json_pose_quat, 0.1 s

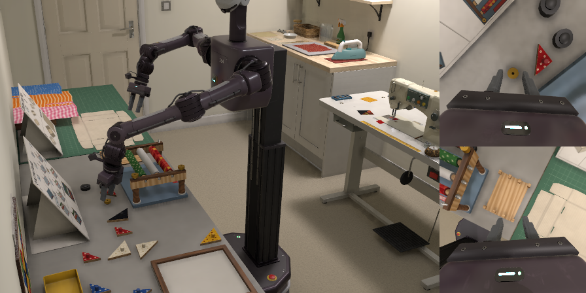R 417 -375 213, 37 21 -91, 50 -87 0, 42. L 660 98 41, 18 -19 -97, -72 -69 0, 42. Base. Camera 934 1789 997, -37 -83 -41, -91 40 1
{"right": {"position": [0.417, -0.375, 0.213], "rotation": [0.055, -0.943, -0.252, -0.209], "gripper": 0.042}, "left": {"position": [0.660, 0.098, 0.041], "rotation": [0.052, 0.912, -0.388, 0.120], "gripper": 0.042}, "base": [0.000, 0.000, 0.000]}

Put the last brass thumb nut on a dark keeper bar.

{"left": {"position": [0.660, 0.099, 0.023], "rotation": [0.051, 0.912, -0.388, 0.121]}}
